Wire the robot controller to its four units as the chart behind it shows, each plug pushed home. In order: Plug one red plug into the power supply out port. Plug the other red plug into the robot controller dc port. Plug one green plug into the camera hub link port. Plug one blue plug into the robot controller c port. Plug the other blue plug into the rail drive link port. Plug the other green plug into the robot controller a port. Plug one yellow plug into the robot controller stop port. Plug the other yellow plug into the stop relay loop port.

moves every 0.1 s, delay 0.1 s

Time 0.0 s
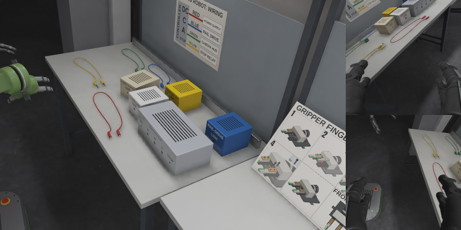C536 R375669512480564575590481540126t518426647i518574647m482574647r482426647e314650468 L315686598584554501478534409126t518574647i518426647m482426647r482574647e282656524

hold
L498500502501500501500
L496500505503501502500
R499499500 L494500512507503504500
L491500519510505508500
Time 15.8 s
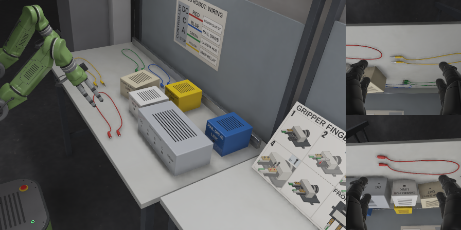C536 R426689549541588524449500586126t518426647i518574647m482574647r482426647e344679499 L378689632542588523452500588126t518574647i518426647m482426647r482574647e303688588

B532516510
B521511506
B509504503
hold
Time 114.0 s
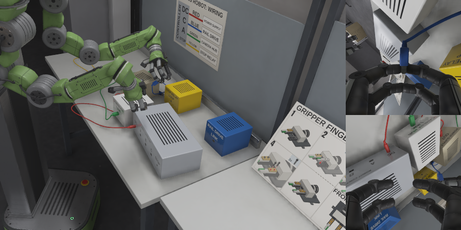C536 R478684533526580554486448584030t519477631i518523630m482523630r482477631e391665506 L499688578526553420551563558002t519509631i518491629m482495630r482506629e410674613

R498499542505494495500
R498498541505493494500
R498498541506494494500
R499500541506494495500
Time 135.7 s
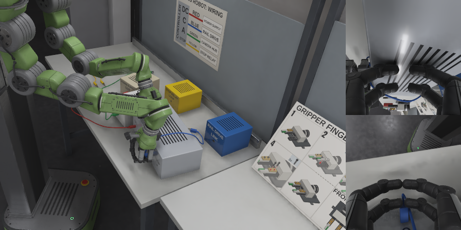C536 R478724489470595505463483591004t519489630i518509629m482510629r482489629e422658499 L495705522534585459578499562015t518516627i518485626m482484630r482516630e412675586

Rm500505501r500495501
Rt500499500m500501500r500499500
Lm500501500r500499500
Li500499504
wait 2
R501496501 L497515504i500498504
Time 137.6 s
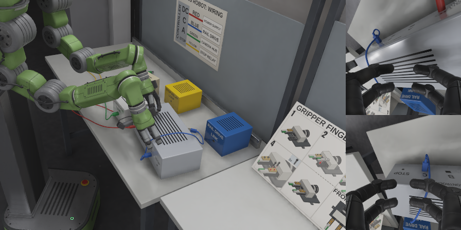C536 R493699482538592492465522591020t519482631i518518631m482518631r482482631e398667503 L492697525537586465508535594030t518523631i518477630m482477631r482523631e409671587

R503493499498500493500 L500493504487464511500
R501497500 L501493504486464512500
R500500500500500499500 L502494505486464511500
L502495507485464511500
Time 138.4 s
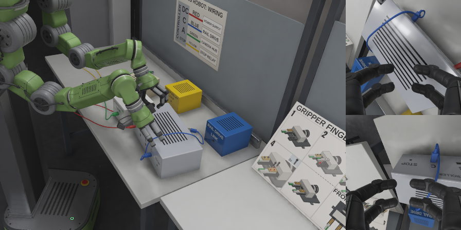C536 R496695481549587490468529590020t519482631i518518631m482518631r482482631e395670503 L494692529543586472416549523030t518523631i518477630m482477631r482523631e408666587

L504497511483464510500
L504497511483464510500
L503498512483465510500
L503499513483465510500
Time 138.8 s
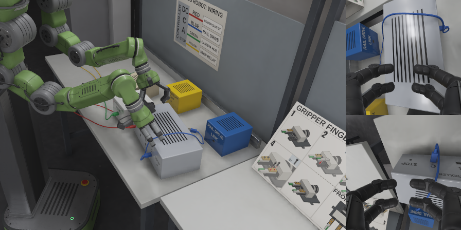C536 R496695481549587490468529590020t519482631i518518631m482518631r482482631e395670503 L496691534544586474413533463030t518523631i518477630m482477631r482523631e408664588

L503499513483466509500
L501500511486471508500
L501499510489476507500
L500499507492484504500
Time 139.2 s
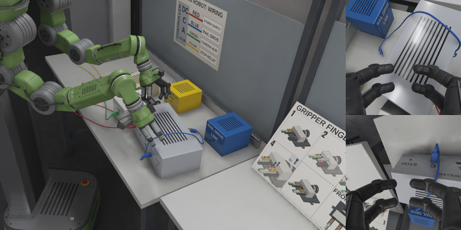C536 R496695481549587490468529590020t519482631i518518631m482518631r482482631e395670503 L498690539544586475440508420030t518523631i518477630m482477631r482523631e407663591

L500500504495491502500
L499500502498495501500
L499499501
hold
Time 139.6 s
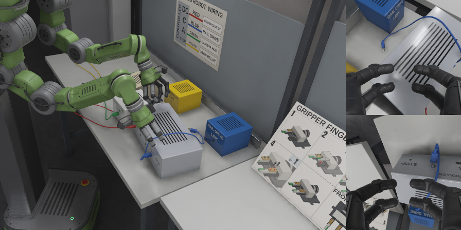C536 R496695481549587490468529590020t519482631i518518631m482518631r482482631e395670503 L498691541544586476455498411030t518523631i518477630m482477631r482523631e406662591

hold
hold
hold
R498499501
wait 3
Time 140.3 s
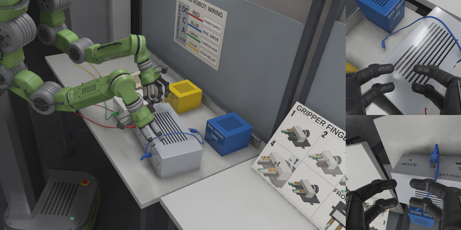C536 R495695481549587490468529590020t519482631i518518631m482518631r482482631e395670503 L498690541544586476455498411030t518523631i518477630m482477631r482523631e406662591

B502498501
B509490506
B519480513
B529471518
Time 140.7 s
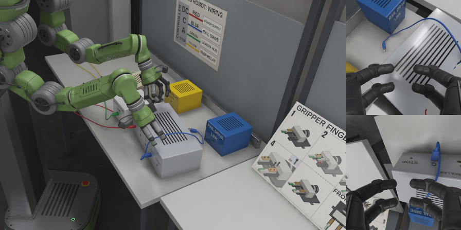C536 R498694481550586490467529590020t519482631i518518631m482518631r482482631e397670502 L500690541545586476456498410030t518523631i518477630m482477631r482523631e408662590

B536465522
B541460525
B543459527
B541460526
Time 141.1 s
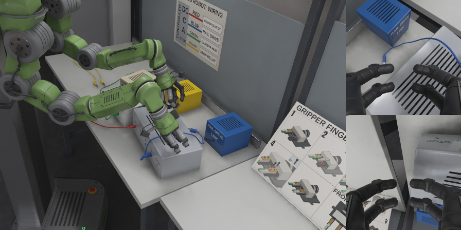C536 R520695473550587494461529587020t519482631i518518631m482518631r482482631e415670489 L517691533546586480462498407030t518523631i518477630m482477631r482523631e420662578

B536464523
R496497503 B530470519
B521479514
B511489508
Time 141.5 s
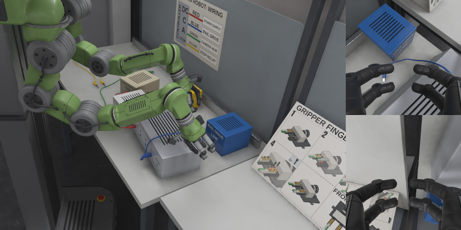C536 R540695468550587497455528585020t519482631i518518631m482518631r482482631e435670477 L534691528547586483469498405030t518523631i518477630m482477631r482523631e434662566

hold
hold
hold
hold
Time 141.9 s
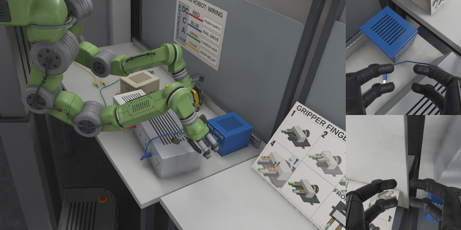C536 R541694469550586498454529584020t519482631i518518631m482518631r482482631e438670475 L534690529548586483470498405030t518523631i518477630m482477631r482523631e436662564

hold
hold
hold
hold
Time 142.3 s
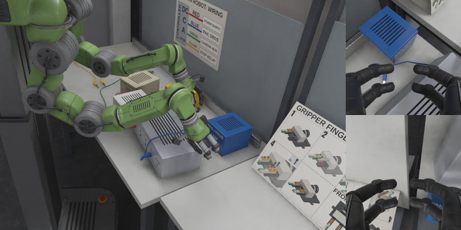C536 R542695468550587498454529584020t519482631i518518631m482518631r482482631e439670475 L535691528548586483470498405030t518523631i518477630m482477631r482523631e436662564

hold
Rt500495500i500505500m500505500r500495500 L498502504500500501500t500494500i500505500m500505500r500495500
L498507506500500504500
Ri500504500 L498515511500501507500i500505500m500505500r500495500
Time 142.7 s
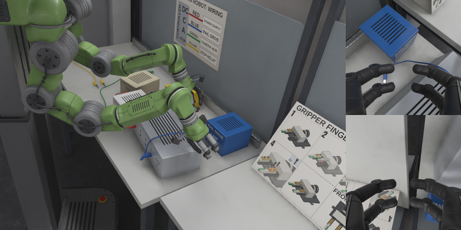C536 R541695469550587498454529584025t519480631i518520631m482520631r482480631e439670475 L534691529546587483470498405026t518520631i518479630m482479631r482521631e436662564

L497521517501501511500t500500499i500502499m500503499r500497499
L494529522502501515500t500496497i500508496m500508496r500492496
L493534526502501517500t500502500i500501500m500501500r500499500
L493536529501501519500t500498499i500505498m500505498r500495498
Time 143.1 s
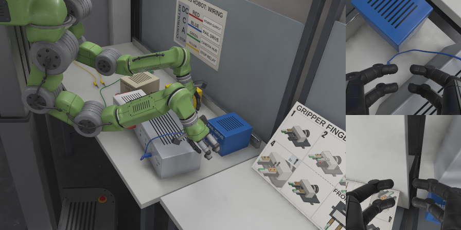C536 R542695469550587498454529584030t519477631i518523631m482523631r482477631e439670475 L532703537529594484469494405015t518516629i518485628m482486629r482514629e440661566

L493535528501501519500t500501501i500497502m500497502r500503502
L494530524501501516500t500499501
L495523519501501513500i500497502
L496515512501500509500t500500501
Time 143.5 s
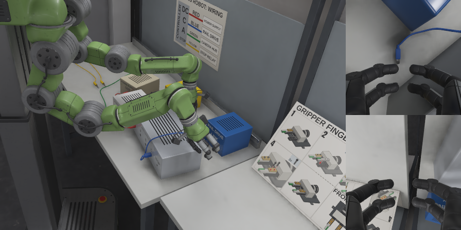C536 R542695469550587498454529584030t519477631i518523631m482523631r482477631e439670475 L529719549500599485470486406017t518517630i518483630m482484630r482516630e452658569

L497508507501500505500
L497503504
hold
L499499500500500500500
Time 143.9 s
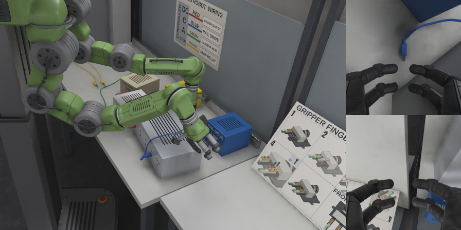C536 R542695469550587498454529584030t519477631i518523631m482523631r482477631e439670475 L528721551496599486471485405018t518517631i518483630m482484630r482517630e454657569

hold
hold
L499505500500500501500
L499510499501500502500
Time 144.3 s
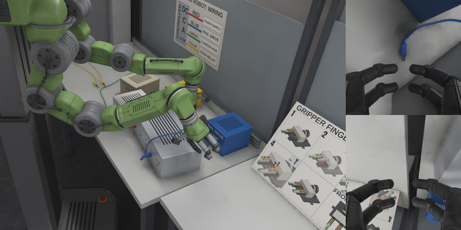C536 R542695469550587498454529584030t519477631i518523631m482523631r482477631e439670475 L528721551495599486471485405018t518517631i518483630m482484630r482517630e454657569

L499517498501501504500
L500521497501501504500
L500522498501500503500
L499518499
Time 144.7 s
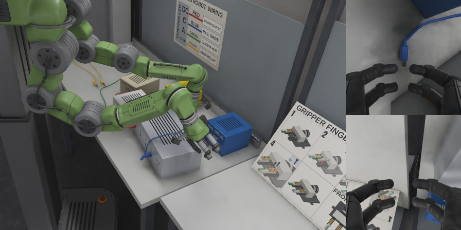C536 R542695469550587498454529584030t519477631i518523631m482523631r482477631e439670475 L528730550489599487471485406018t518517631i518483630m482483630r482517630e458657568

L499512500
L499507501
L499503500
hold
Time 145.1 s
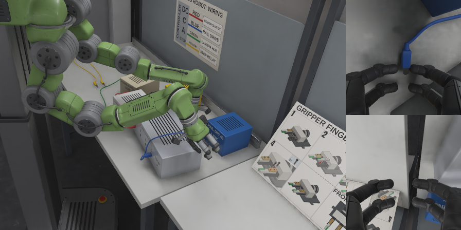C536 R541695469550587498454529584030t519477631i518523631m482523631r482477631e439670475 L528734550489599488471485405017t518517631i518484629m482483630r482517630e460659568

hold
Lt500496499i500501501m500502500r500498500
Lt500494499i500503501m500505500r500495500
L498501500t500495500i500503502
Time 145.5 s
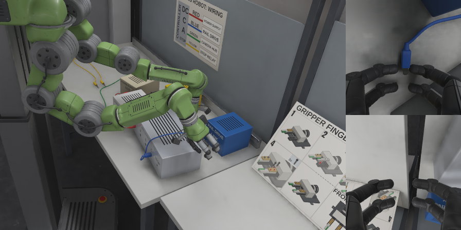C536 R542695469550587498454529584030t519477631i518523631m482523631r482477631e439670475 L528734550490599488471485405014t518515630i518484629m482484630r482516630e460659568

Lt500496500i500503501m500505500r500495500
Li500503501m500505500r500495500
Lt500497500i500504501m500505500r500495500
Lt500502500i500498501m500505500r500495500
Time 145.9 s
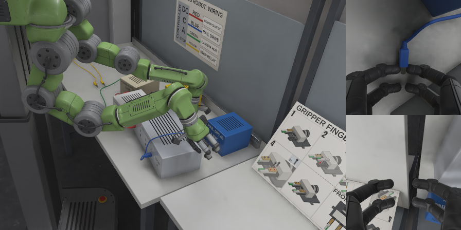C536 R542695469550587498454529584030t519477631i518523631m482523631r482477631e439670475 L528735550489599488471485405006t518510631i518488629m482490630r482510630e460659568

Lm500505500r500495500
Lt500497498i500504499m500504498r500496498
Lt500489494i500514493m500513491r500487491
Lt500484490i500521487m500520483r500480483
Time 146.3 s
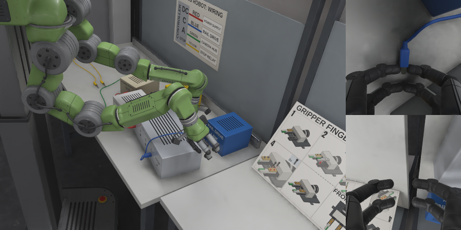C536 R542695469550587498454529584030t519477631i518523631m482523631r482477631e439670475 L528735550489599488471485405005t518510630i518489629m482494631r482506631e460659568

Lt500485490i500522486m500521483r500479483
Li500523485m500522483r500478483
Lt500486491
Li500523484r500479484
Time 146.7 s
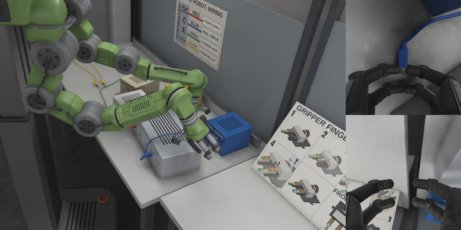C536 R542695469550587498454529584030t519477631i518523631m482523631r482477631e439670475 L528735550489599488471485405002t518508629i518490629m482495629r482505629e460659568

Lm500521484
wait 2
L498497500
L498491500
L499481501e500496500
L499473501e500494500
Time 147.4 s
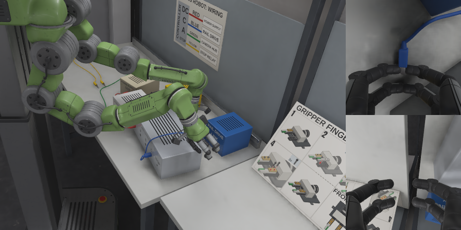C536 R542695469550587498454529584030t519477631i518523631m482523631r482477631e439670475 L528732550489599488471485405002t518508629i518490629m482495629r482505629e459658568

L499467500
L499464500
L499472500
L499482500
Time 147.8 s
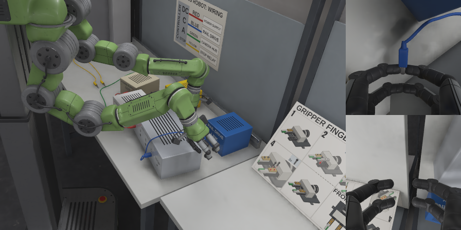C536 R542695469550587498454529584030t519477631i518523631m482523631r482477631e439669475 L528718550490599487471485405002t518508629i518490629m482495629r482505629e458653568

L499491501
Lt501487492i500523482
hold
hold
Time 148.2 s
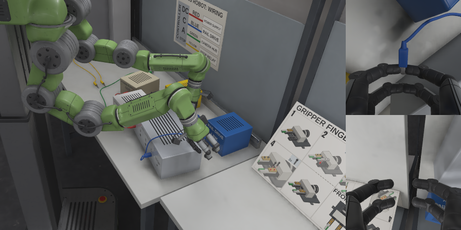C536 R542695469550587498454529584030t519477631i518523631m482523631r482477631e439669475 L528715550489599487471485405002t518508629i518490629m482495629r482505629e458652568

R499497505501499501500 L500498499500503498500
R498495510502498502500 L501496498499507496500
R497492518504496503500 L502493497499513492500
R496490527507494506500 L504490496498519488500
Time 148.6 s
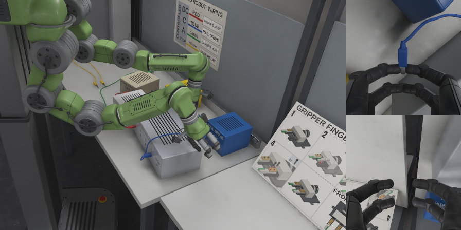C536 R542694471549587500452527584030t519477631i518523631m482523631r482477631e440669475 L529714549491599488466485407002t519508629i518490629m482495629r482505629e458652568

R496486536510492508500 L505488494499526485500
R495484542513491510500 L506486493500531482500
R495485544516489512500 L506485493502533480500
R495488544519488514500 L506485494503533479500
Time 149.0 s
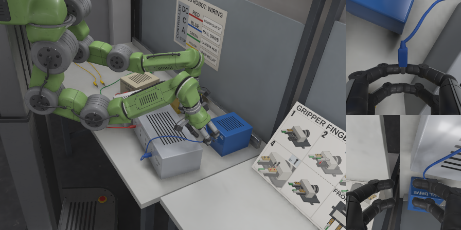C536 R540689486538591517441509580030t519477631i518523631m482523631r482477631e445662476 L532709547509599486432496427002t519508629i518490629m482495629r482505629e451658568

R496491541521488516500 L506486494505534479500
R496493539523488516500 L506487494506534479500
R496495536524489516500 L506488495507533479500e484519503
R495497534524490515500 L505488496508533479500
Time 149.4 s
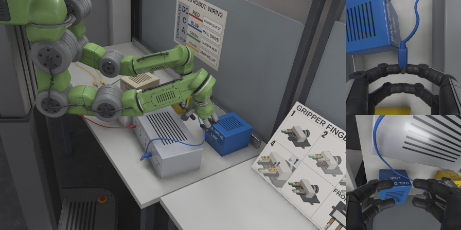C536 R537685505511587548430472566030t519477631i518523631m482523631r482477631e456652476 L536703544532593483408526470002t519508629i518490629m482495629r482505629e443665568

R495501531520492512500 L505488497508532479500
R495507529514495508500 L506488497508531478500
R495513526508498504500 L506489498510530477500
R496515521503499501500 L506490499510529476500i501524481
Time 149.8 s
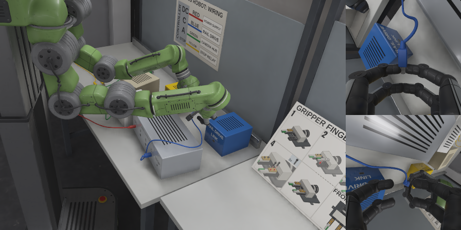C536 R535686520489570571431443545030t519477631i518523631m482523631r482477631e465649476 L539697542550582474419556519002t519508629i518490629m482495629r482505629e436672570

R496513515 L507490499510528476500
R497509510 L508490499511527476500
R498505505 L509490500511526475500
L509492500511523475500
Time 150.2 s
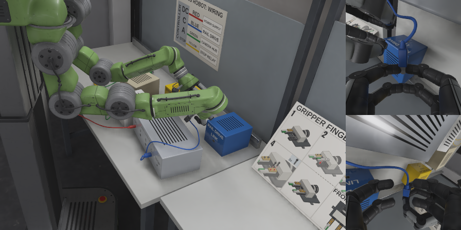C536 R533691527487568572432441543030t519477631i518523631m482523631r482477631e464653478 L543692541563567461460571557002t519508629i518490629m482495629r482505629e432677572

L508493500510518477500t499487493i501524481
L507493500509514481500
L504495500506509487500
L502497500503505492500
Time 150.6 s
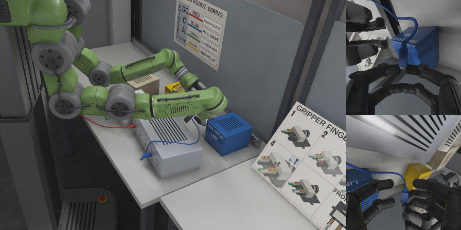C536 R533692528487568572432441543030t519477631i518523631m482523631r482477631e464653479 L548689540570551451502567574002t518508630i518490629m482495629r482505629e430681574

L500499500502503496500
hold
L499499500
hold
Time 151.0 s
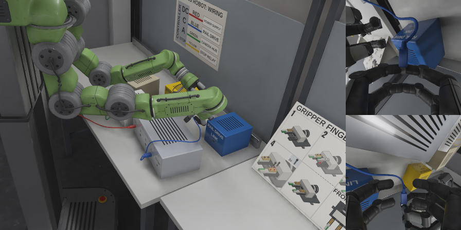C536 R533692528487568573432441543030t519477631i518523631m482523631r482477631e464653479 L549688540571548449511564576002t518508630i518490629m482495629r482505629e430682574

R499500501t500504500i500497500m500497500r500503500
R498502503t500503499i500497499m500497499r500503499
R497504506500501501500t500507497i500491496m500491496r500509496
R497507510t500502500i500497500m500497500r500503500
R497509512499501501500t500502499i500494498m500494498r500506498 Li501524480
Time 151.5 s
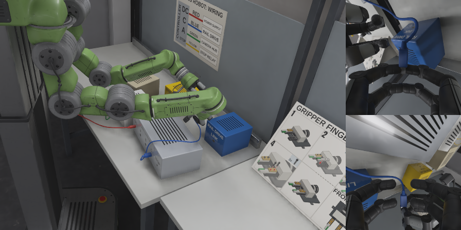C536 R533694530487568573433440544018t519483629i518517629m482516629r482483629e464654479 L549688540571548449511564576002t518508630i518490629m482495629r482505629e430682574

R497510511t500498502i500501502m500502502r500499502
R497508509500501500500t499500500i500497500m500497500r500503500
R497506506t500499502i500502502m500503502r500497502
R498504505t500500501m500502501r500498501
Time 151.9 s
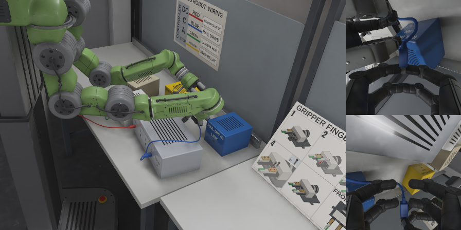C536 R532698534488568572434440545018t518482630i518516630m482516630r482484630e463656481 L549688540571548449511564576002t518508630i518490629m482495629r482505629e430682574

R498502503
R499500501
Ri500501500
hold
Rt500504500i500497500m500497500r500503500
Rt500506500i500495500m500495500r500505500
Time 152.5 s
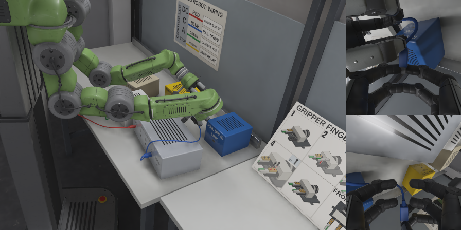C536 R532699535488568572433440545020t518482631i518518631m482518631r482482631e463657481 L549688540571548449511564576002t518508630i518490629m482495629r482505629e430682574

Ri500495500m500495500r500505500
Rt500504500i500495500m500495500r500505500
Rt500503500i500495500m500495500r500505500
Rt500503500i500495500m500495500r500505500
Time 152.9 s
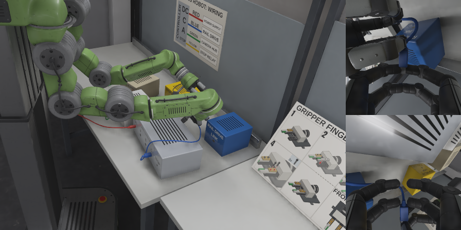C536 R532699535488568572433440545009t518488631i518513631m482513631r482487631e463657481 L549688540571548449511564576002t518508630i518490629m482495629r482505629e430682574

Rt500504500i500495500m500495500r500505500
Rt500504500i500495500m500495500r500505500
Rt500504500i500495500m500500499r500500499
Rt500505499i500495499m500500499r500500499
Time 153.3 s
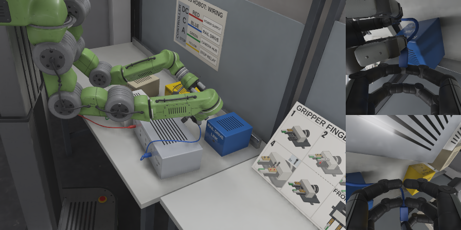C536 R532699535488568572433440545000t518492631i518507631m482509631r482491632e463657481 L549688540571548449511564576002t518508630i518490629m482495629r482505629e430682574

Rt500505499i500494499
Rt500506499i500494499
Rt500504499i500496499
Rt500504496i500492495m500494497r500506497 Lt500490495i501519485m500516489r500484489
Rt500503496i500494495m500496498r500504498 Lt500497499i500508496m500506497r500494497
